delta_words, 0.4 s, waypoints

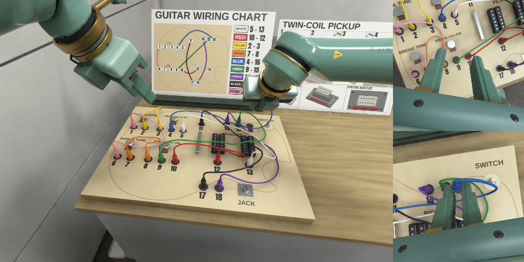R 164 293 443, 2 82 58, 100 0 -3, 10. L -106 188 328, 30 86 41, 80 0 -60, 33. Base. Head 0 41. Camera 407, 0 66 75, 100 0 0

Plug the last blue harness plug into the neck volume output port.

R down 31 away 3 cw 1 close 10 L right 0 tipaway 0 B500501500 E499500
